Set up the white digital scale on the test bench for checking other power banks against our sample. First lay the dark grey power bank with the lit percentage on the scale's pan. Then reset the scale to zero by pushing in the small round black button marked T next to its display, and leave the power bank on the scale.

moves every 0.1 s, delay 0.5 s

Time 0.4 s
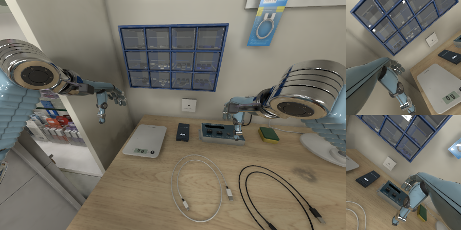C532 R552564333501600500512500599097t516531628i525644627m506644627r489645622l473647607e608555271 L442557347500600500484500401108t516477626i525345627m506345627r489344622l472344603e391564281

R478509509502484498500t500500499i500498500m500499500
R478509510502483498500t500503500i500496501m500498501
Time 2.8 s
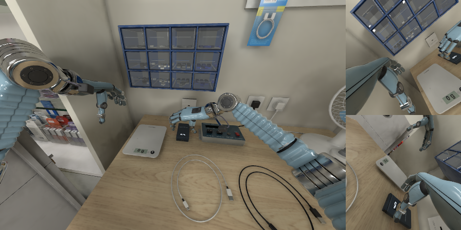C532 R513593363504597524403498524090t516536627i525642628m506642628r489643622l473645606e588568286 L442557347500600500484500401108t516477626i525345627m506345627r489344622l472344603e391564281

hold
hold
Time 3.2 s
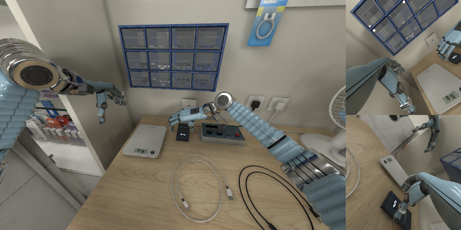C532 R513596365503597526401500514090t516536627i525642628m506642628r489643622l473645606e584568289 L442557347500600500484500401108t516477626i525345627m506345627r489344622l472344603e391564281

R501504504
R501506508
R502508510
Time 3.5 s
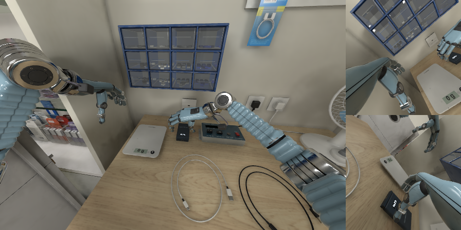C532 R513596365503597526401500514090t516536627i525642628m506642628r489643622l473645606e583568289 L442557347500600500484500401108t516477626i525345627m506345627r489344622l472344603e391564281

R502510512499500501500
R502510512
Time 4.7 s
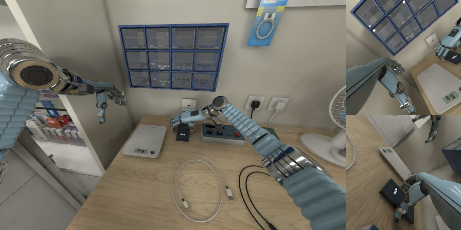C532 R514605375502597523401498514090t516536627i525642628m506642628r489643622l473645606e574568293 L442557347500600500484500401108t516477626i525345627m506345627r489344622l472344603e391564281

hold
R500501499i500500499
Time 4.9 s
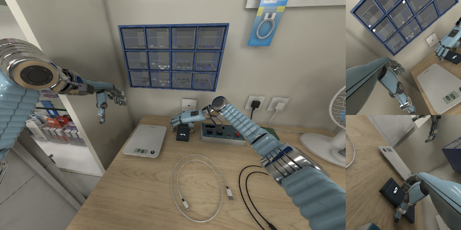C532 R515606375501597523401498514090t516536627i525642628m506642628r489643622l473645606e573568293 L442557347500600500484500401108t516477626i525345627m506345627r489344622l472344603e391564281

R500502499
R500502500
hold
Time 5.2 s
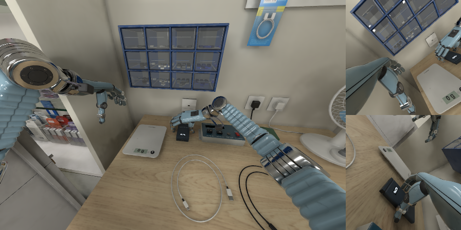C532 R515606376501597523401498514090t516536627i525642628m506642628r489643622l473645606e573568294 L442557347500600500484500401108t516477626i525345627m506345627r489344622l472344603e391564281

hold
Rt500512501i500487501m500488500r500488500l500488500
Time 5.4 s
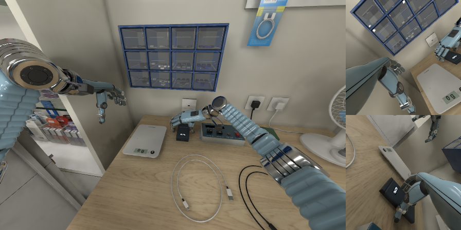C532 R514606376501597523401498514090t516536627i525642628m506642628r489643622l473645606e573568294 L442557347501600499484500401108t516477626i525345627m506345627r489344622l472344603e391564281

hold
Rt500512501i500487501m500488500r500488500l500488500
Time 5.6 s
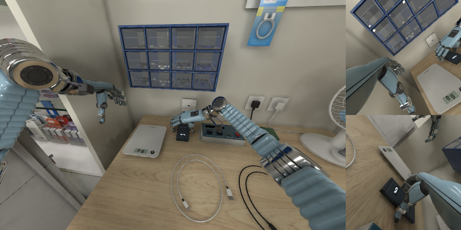C532 R514606376501597523401498514090t516536627i525642627m506642628r489643622l473645606e573568293 L442557347501600500484500401108t516477626i525345627m506345627r489344622l472344603e391564281

Rt500501500i500494501l500496500
Rt500505501m500499500
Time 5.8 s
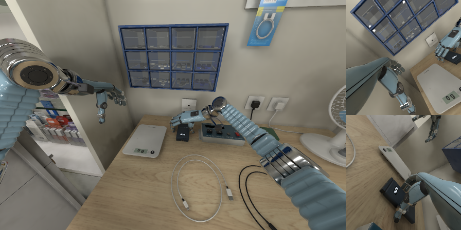C532 R514606376501597523401498514090t516536627i525642627m506642628r489643622l473645606e573568294 L442557347501600500484500401108t516477626i525345627m506345627r489344622l472344603e391564281

Rt500512501i500492501m500497500
Rt501519501i500488501m500495500
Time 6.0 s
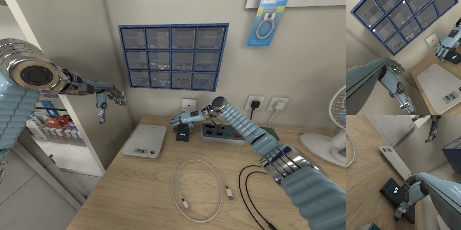C532 R514606376501597523401498514078t516542627i525637627m506636628r489636622l473637606e573568294 L442557347501600500484500401108t516477626i525345627m506345627r489344622l472344603e391564281

Rt500516500m500493500
R501502499t500516499i499486500m500491499r500497500l500498500
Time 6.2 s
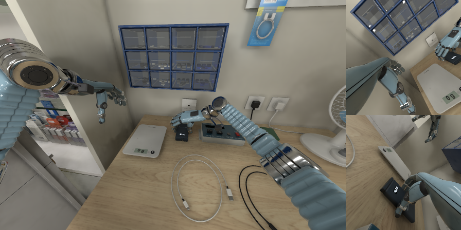C532 R514606376501597523401498514069t516546628i525632627m506631628r489629622l473631606e573568294 L442557347501600500484500401108t516477626i525345627m506345627r489344622l472344603e391564281

hold
hold
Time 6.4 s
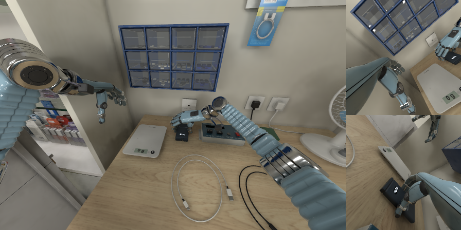C532 R514606376501597523401498514069t516546628i524632627m506631628r489628622l473631606e573568294 L442557347501600500484500401108t516477626i525345627m506345627r489344622l472344603e391564281

Rt501515500
hold
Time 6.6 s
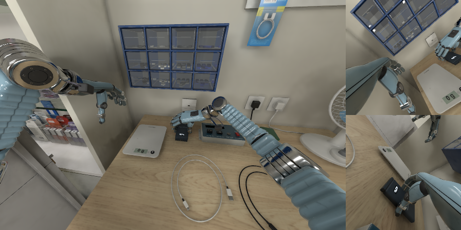C532 R514606376501597523401498514066t516550629i525632627m506632628r489629622l473631606e573568294 L442557347501600500484500401108t516477626i525345627m506345627r489344622l472344603e391564281

hold
R501500499
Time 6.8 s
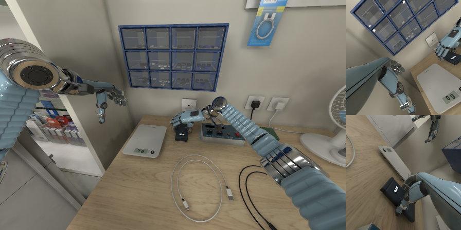C532 R514606376501597523401498514066t516550628i525632627m506632628r489628622l473630606e573568294 L442557347501600500484500401108t516477626i525345627m506345627r489344622l472344603e391564281

R500497498
R499493496
R498489494r500496500
R497486493
R496487492
R495488491
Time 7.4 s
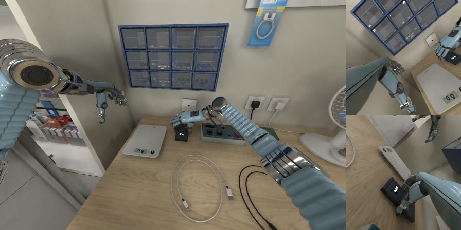C532 R514606375501597523401498514065t516550628i524632627m506632628r489628622l473629606e573568293 L442557347501600500484500401108t516477626i525345627m506345627r489344622l472344603e391564281

R495491491
R496494493
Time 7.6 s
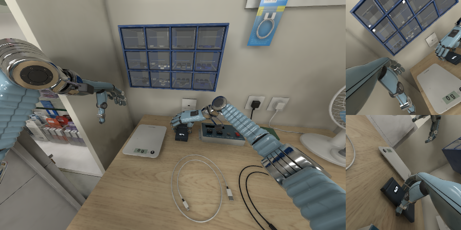C532 R514605375502597523401498514065t516550628i524632627m506632628r489627622l473629606e574568293 L442557347501600499484500401108t516477626i525345627m506345627r489344622l472344603e391564281

R498496496
R499498498
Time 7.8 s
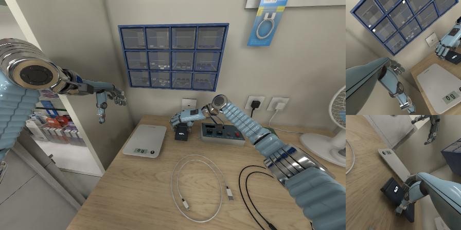C532 R513602373502597523401498514066t516550628i524632627m506632628r489627622l473629606e575567293 L442557347501600499484500401108t516477626i525345627m506345627r489344622l472344603e391564281

hold
hold
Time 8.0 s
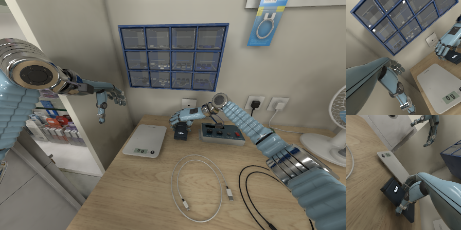C532 R512600371502597523401499514066t516550628i524632627m506632628r489627622l473629606e577567292 L442557347501600499484500401108t516477626i525345627m506345627r489344622l472344603e391564281

R499499499
R497498498
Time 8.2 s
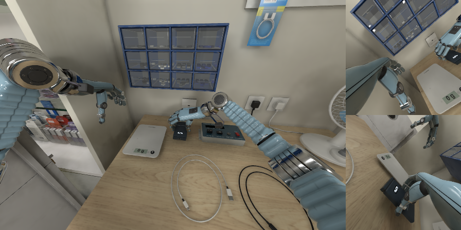C532 R511599370502597523401499514066t516550628i524632627m506632628r489627622l473629606e578567292 L442557347501600499484500401108t516477626i525345627m506345627r489344622l472344603e391564281

R493497497
R489497496
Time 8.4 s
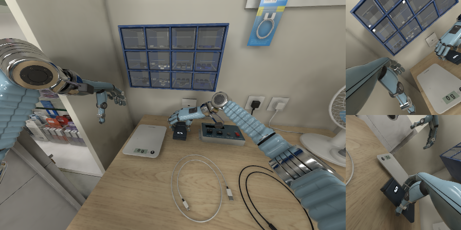C532 R511598370502597523401499514066t516550628i524632627m506632628r489627622l473629606e578567292 L442557347501600499484500401108t516477626i525345627m506345627r489344622l472344603e391564281

R485497495
R482497495
R478496494
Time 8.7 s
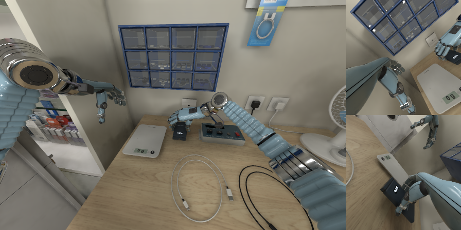C532 R511598370502597523401498514066t516550628i524632627m506632628r489627622l473629606e578568292 L442557347501600499484500401108t516477626i525345627m506345627r489344622l472344603e391564281

R474496494
R471496494e490497505
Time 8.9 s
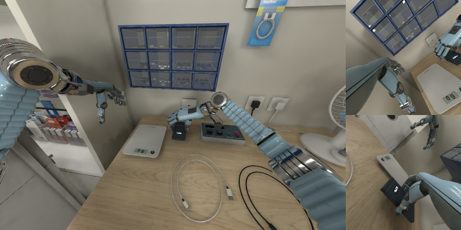C532 R510598369502597523401498514066t516550628i524632627m506632628r489627622l473629606e577568292 L442557347500600499484500401108t516477626i525345627m506345627r489344622l472344603e391564281

R470496495
R470498495
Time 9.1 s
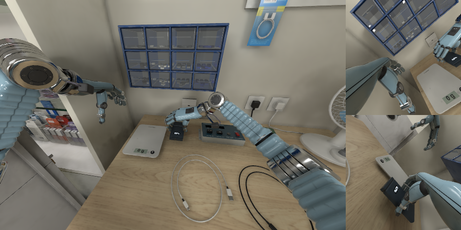C532 R506598368502597523401498514066t516550628i524632627m506632628r489627622l473629606e576568292 L442557347500600499484500401108t516477626i525345627m506345627r489344622l472344603e391564281

R470498495
R471500496
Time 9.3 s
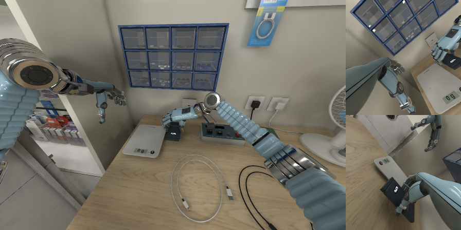C532 R502597367502597523401499514065t516550628i524632627m506632628r489627622l473629606e575568293 L442557347500600499484500401108t516477626i525345627m506345627r489344622l472344603e391564281

R473501497
R475501498
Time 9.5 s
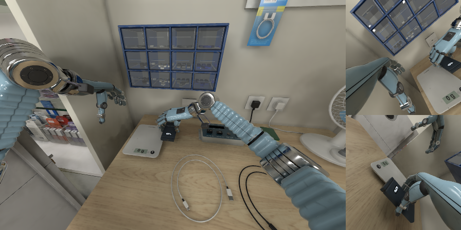C532 R495597366502597523401499514065t516550628i524632627m506632628r489627622l473629606e572567294 L442557347500600499484500401108t516477626i525345627m506345627r489344622l472344603e391564281

R477502498
R481504498
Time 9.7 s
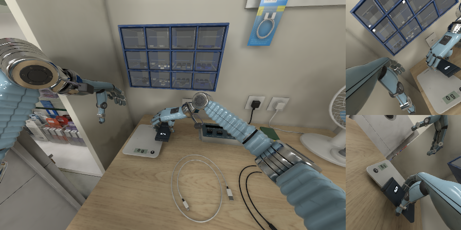C532 R489596365502597523401499514065t516550628i524632627m506632628r489627622l473629606e569567295 L442556347500600499484500401108t516477626i525345627m506345627r489344622l472344603e391563281

R484505498
R488505499
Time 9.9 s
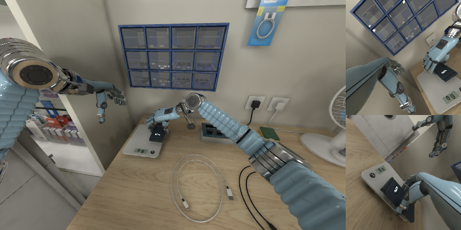C532 R482596364502597523401499514065t516550628i524632627m506632628r489627622l473629606e565567296 L442556347500600499484500401108t516477626i525345627m506345627r489344622l472344603e391563281

R492505499
R496505499
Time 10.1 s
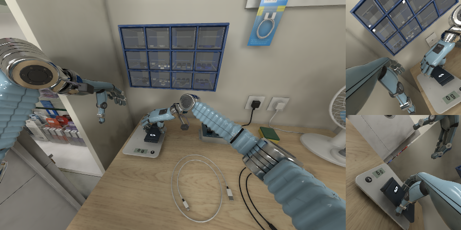C532 R476597364502597523401499514065t516550628i524632627m506632628r489627622l473629606e561566297 L442556347500600499484500401108t516477626i525345627m506345627r489344622l472344603e391563281

R498505499
R499503499
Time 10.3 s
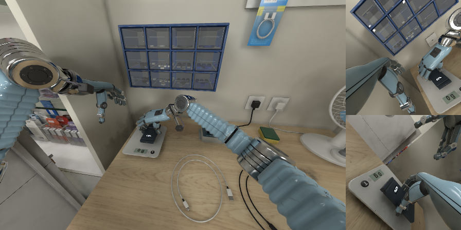C532 R472598364502597523401499514065t516550628i524632627m506632628r489627622l473629606e558567298 L442556347500600499484500401108t516477626i525345627m506345627r489344622l472344603e391563281

R500503499
hold
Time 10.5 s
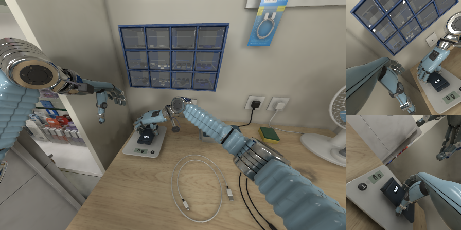C532 R469600364502597523401499514065t516550628i524632627m506632628r489627622l473629606e556567298 L442556347500600499484500401108t516477626i525345627m506345627r489344622l472344603e391563281

hold
Rt500508501i500493501m500496500r500498501
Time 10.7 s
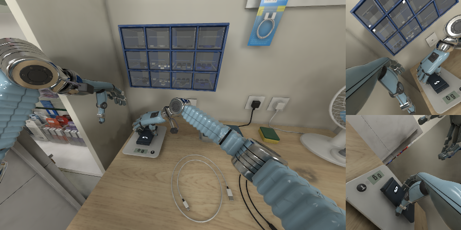C532 R468601364502597523401499514065t516550628i524632627m506632628r489627622l473629606e555568298 L442556347500600499484500401108t516477626i525345627m506345627r489344622l472344603e391564281

Rt500501500i500500501m500500501r500500501
Rt500498500i500502500m500502500r500502500l500502500
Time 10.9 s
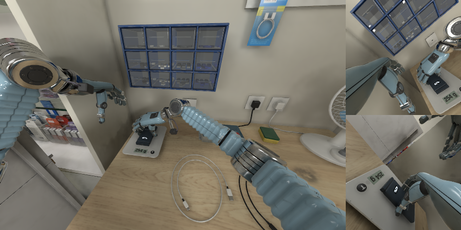C532 R467601364501597523401498514065t516550628i524631627m506632628r488627622l473629606e554568298 L442556347500600500484500401108t516477626i525345627m506345627r489344622l472344603e391564281

R501504499t500496500i500504500m500504500r500505500l500505500
Rt500489499i500510500m500510499r500515500l500515500
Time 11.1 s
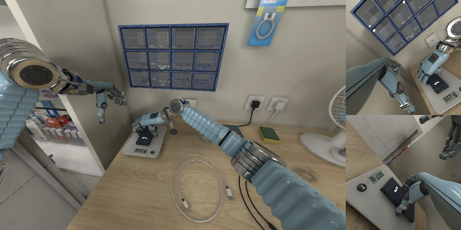C532 R467601364501597523401498514066t516549628i524631627m506632628r488627622l473629606e554568298 L442556347500600500484500401108t516477626i525345627m506345627r489344622l472344603e391564281

Rt500487498i500512500m500510499r500516499l500511501
Rt500490498i501512499m500505499r500510500
